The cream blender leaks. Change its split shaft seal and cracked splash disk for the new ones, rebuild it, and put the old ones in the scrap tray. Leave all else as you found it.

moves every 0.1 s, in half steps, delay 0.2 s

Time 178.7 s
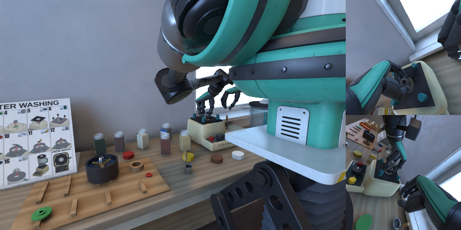C513 R573546486474596502404474506010t515535624i521559625m504560625r488560622l473562609e633453428 L539553466500600501564500423020t516471624i524437625m506435625r490457555l478458551e498506383

Le501492503
hold
hold
hold
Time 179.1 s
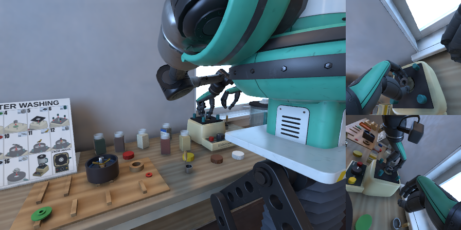C513 R573546486474596502404474506010t515535624i521559625m504560625r488560622l473562609e633453429 L539553466500600501567501426020t516471624i524437625m506435625r490457555l478458551e498504383

hold
L500500500500500500500t502469487
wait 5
L500500500
hold
Lt501478492i498510496m500512495
Lt500493498i499503499m500503499
Lt500501500i500499500m500499500
Lt500501500i500499500m500499500
Lt500501500i500499500m500498500
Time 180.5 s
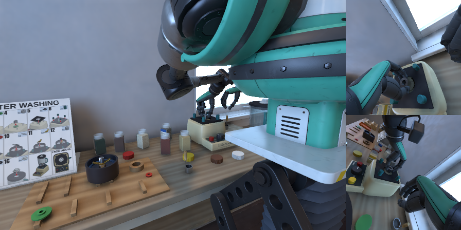C513 R573546486474596502404474506010t515535624i521559625m504560625r488560622l473562609e633453429 L539553466500600501567501426022t516472624i524436625m506434625r490457555l478458551e498504383

Lt500501500i500498500m500498500
Lt500506500i500494500m500494500r500501502l500501501
Lt499509500i500491500m500493500r500502506l500501504
Lt499507500i500493500m500495500r500501504l501502506
Lt500502500i500497500r500502504
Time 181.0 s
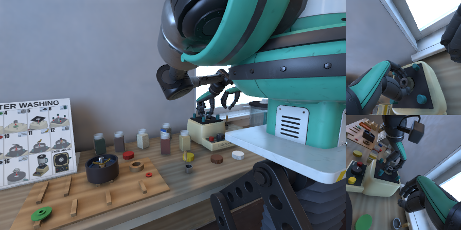C513 R573546486474596502404474506010t515535624i521559625m504560625r488560622l473562609e633453429 L539553466500600501567501426032t516477624i524431625m506429625r490458557l478459551e498504383

Lr500501505l500500502
L498502499500506500500t500499500l500500502
L498504499499512502500r500499503e483492500
L497504498497522501500r500500502l501501502e470486501
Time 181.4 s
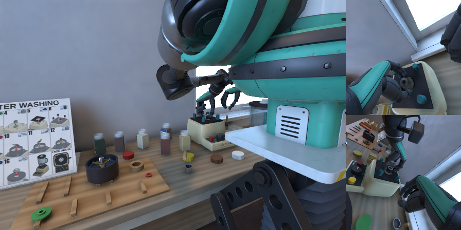C513 R573546486474596502404474506010t515535624i521559625m504560625r488560622l473562609e633452429 L539553466500600501567501426040t515481624i524426625m506426625r490460563l478460557e498505383

L498500499498532499500e465488498
L497502501498538499500l500500501e461496493
L500500500500540500500e465498491
L500500500500540500500e465500491
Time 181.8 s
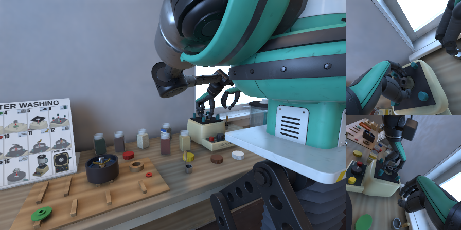C513 R573546486474596502404474506010t515535624i521559625m504560625r488560622l473562609e633452429 L539554466500600500553500415040t515481624i524426625m506426625r490460566l479461559e491502383

L500498500500540500500e468498490
L500502500498538499500e468498490
L500500500499538497500
L500500500501540498500
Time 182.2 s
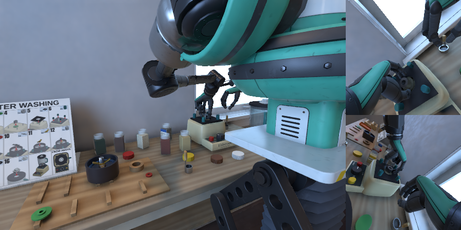C513 R573546486474596502404474506010t515535624i521559625m504560625r488560622l473562609e633452429 L539554466499600500528500404040t515481624i524426625m506426625r490460566l479461559e485502381

L500496500501540498500
L498498499500540500500
L498498499500538500500
L498500499500538500500
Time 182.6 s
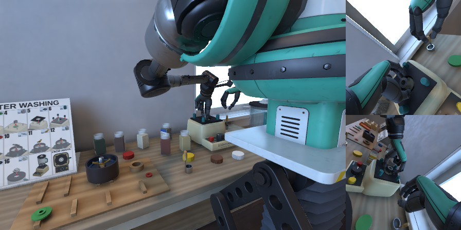C513 R573546486474596502404474506010t515535624i521559625m504560625r488560622l473562609e633453429 L539554466500600499500499400040t515481624i524426625m506426625r490460566l479461559e480502379

L500500500501540498500
L499500502499540497500
L499500502498540499500
L500500500500538500500e494488501
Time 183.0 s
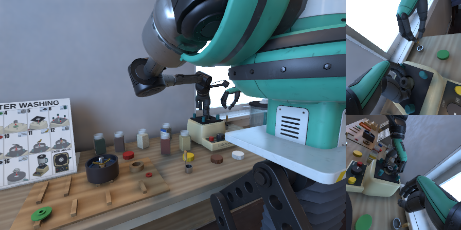C513 R573546486474596502404474506010t515535624i521559625m504560625r488560622l473562609e633453429 L539554466500600500473500404040t515481624i524426625m506426625r490460566l479461559e477501378

L501500498500538500500
L498500499500540500500
L498500499501540498500
L498498499501540498500
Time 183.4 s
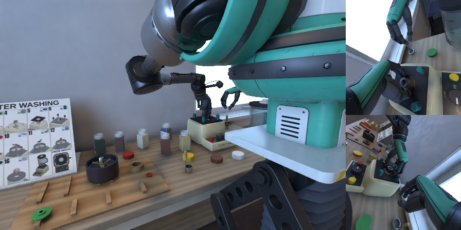C513 R573546486474596502404474506010t515535624i521559625m504560625r488560622l473562609e633452429 L539554466500600499448499415040t515481624i524426625m506426625r490460566l479461559e476499378

L501500498500540500500
L501500498500540500500
L501500498500540500500
L498500499500540500500
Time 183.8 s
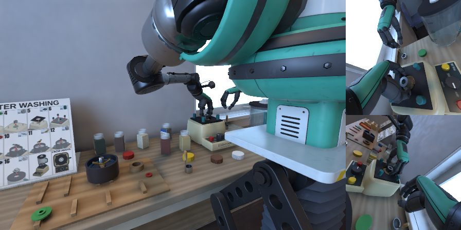C513 R573546486474596502404474506010t515535624i521559625m504560625r488560622l473562609e633452429 L539554466500600500424500435040t515481624i524426625m506426625r490460566l479461559e479499379

L500500500500538500500
L499502502500538500500
L500500500500534500500
L500500500500526500500
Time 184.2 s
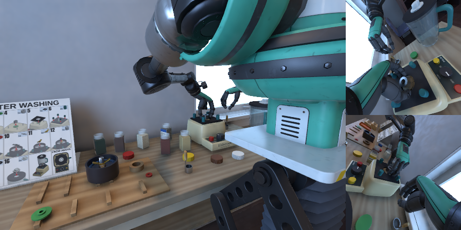C513 R573546486474596502404474506010t515535624i521559625m504560625r488560622l473562609e633452429 L538555466500600500409500458040t515481624i524426625m506426625r490460566l479461559e484499382

L498498499500518500500
L498500499
hold
hold
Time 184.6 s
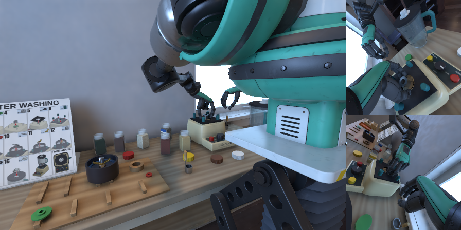C513 R573546486474596502404474506010t515535624i521559625m504560625r488560622l473562609e633452429 L538555466500600500404500471040t515481624i524426625m506426625r490460566l479461559e488498384

hold
hold
hold
L499500502
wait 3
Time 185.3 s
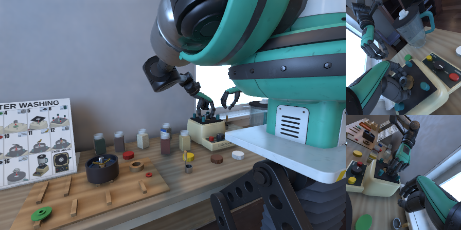C513 R573546486474596502404474506010t515535624i521559625m504560625r488560622l473562609e633452429 L538555466500600500404500471040t515481624i524426625m506426625r490460566l479461559e489498384

Lt500496500i500504500m500505500
hold
Lt500496500i500504500m500505500
Lt500497500i500504500m500505500
Lt500497500i500504500m500505500
Lt500497500i500504500m500505500
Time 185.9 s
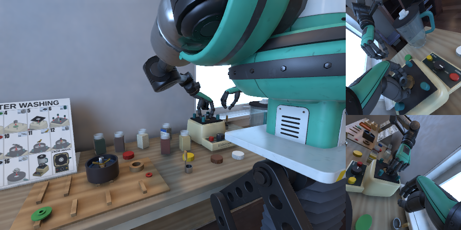C513 R573546486474596502404474506010t515535624i521559625m504560625r488560622l473562609e633452429 L538555466500600500404500471031t515476624i524430625m506431625r490460566l479461559e489498384

Lt500497500i500499500m500499500
Lt500497500m500499500
L498498499499498502500t500495499i499503499m500504498
L498498499500492500500t501487496i499509498m500510497r500500498l500500498
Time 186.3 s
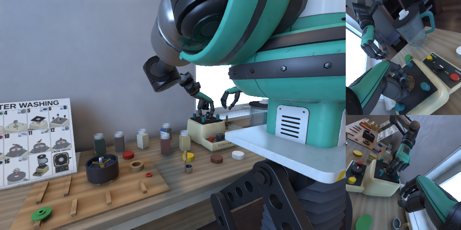C513 R573546486474596502404474506010t515535624i521559625m504560625r488560622l473562609e633452429 L538555466500600500404500471026t516474624i524432625m506433626r490460566l479461559e489498384

L500498500500482500500t502478493i498513497m499514495r500500497l501500497
L498500499500472500500t502477492i498513497r500500497e467502487
L498498499500466500500m499513495r500500497l501499497
L498498499500462500500m500512495r500500497
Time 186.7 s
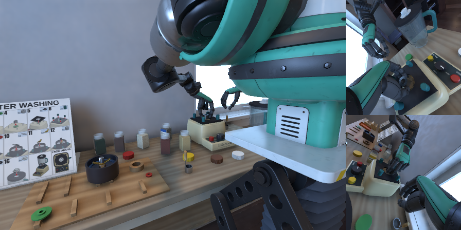C513 R573546486474596502404474506010t515535624i521559625m504560625r488560622l473562609e633452429 L538555466500600499407499463022t515471624i524434625m506436625r490460564l479461557e485499383

L500498500500460500500r500500497l500500498
L500496500501462498500i498513496r500500497l500500498
L500496500501462498500
L500496500500460500500r500499498l500499498
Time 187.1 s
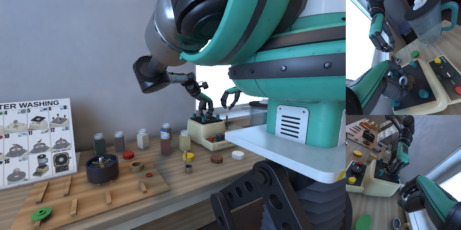C513 R573546486474596502404474506010t515535624i521559625m504560625r488560622l473562609e633452429 L538555466499600499420499440021t515471624i524434625m506436625r490460560l479460554e479499380

L500496500502460501500
L500496500502460501500
L500496500500462500500r499499499l500499499e491494499
L500496500500460500500e494494501
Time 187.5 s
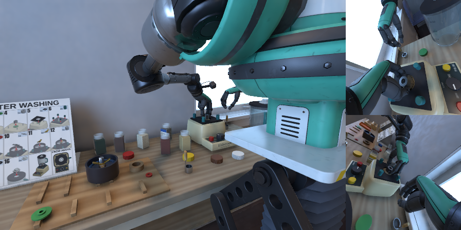C513 R573546486474596502404474506010t515535624i521559625m504560625r488560622l473562609e633452429 L538555466500600499439499421021t515471624i524434625m506436625r491460558l479459552e476499378

L500496500500460500500e499498502
L500496500500460500500r500499499e503502499
L499496502500462500500e508502503
L499496502502462501500e509502504
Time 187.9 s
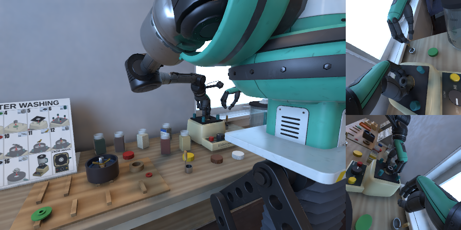C513 R573546486474596502404474506010t515535624i521559625m504560625r488560622l473562609e633453429 L538555466500600499463499407021t515471624i523434625m506436625r490459557l478458551e476498378

L499498502502460501500
L500498500500460500500
L500498500500460500500
L499498502500460500500
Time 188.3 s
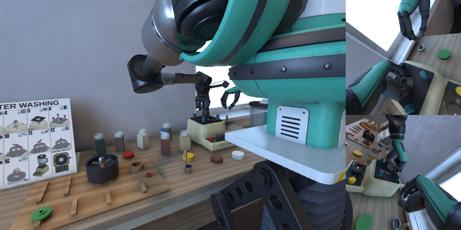C513 R573546486474596502404474506010t515535624i521559625m504560625r488560622l473562609e633453428 L538555466500600500489499401021t515472624i523434625m506437625r490458556l478458551e478499379

L499496502500460500500
L500496500500462500500
L500498500501462503500
L499498502501460503500e533496513
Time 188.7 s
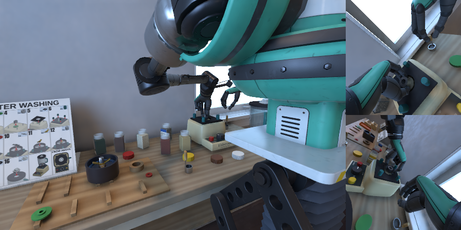C513 R573546486474596502404474506010t515535624i521559625m504560625r488560622l473562609e633453428 L538555466501600499517499401022t515472624i523435625m506437625r490458556l478458551e483501381

L499496502499460502500
L499496502500460500500
L500498500500460500500e534494514
L500498500499462502500e535482517
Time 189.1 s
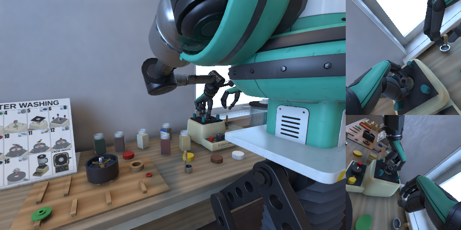C513 R573546486474596502404474506010t515535624i521559625m504560625r488560622l473562609e633452429 L539554466500600499543499410022t515473624i523435625m506437625r490458556l478458551e489501383

L500496500499462502500e538480519
L499496502499460502500
L499496502500460500500
L499498502500462500500t503475492i499510497m500510496r500499499e542490510
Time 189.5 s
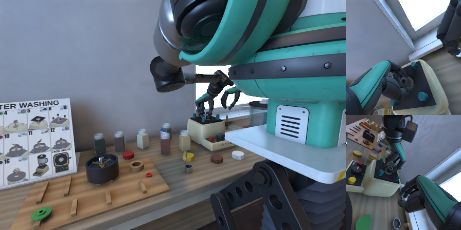C513 R573546486474596502404474506010t515535624i521559625m504560625r488560622l473562609e633453429 L539555466500600500565500424022t514473624i523435625m506437625r490458556l478458551e496498386

L499498502499470502500e534484511
L499496502499478502500e525482510
Le514488505
L497496501500496500500t505475492
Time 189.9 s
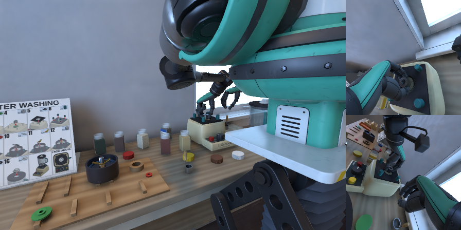C513 R573546486474596502404474506010t515535624i521559625m504560625r488560622l473562609e633453429 L539555466500600500581500442022t513473624i524436625m506437625r490457556l478458551e503496388

hold
Lt506474491
L499498502
hold
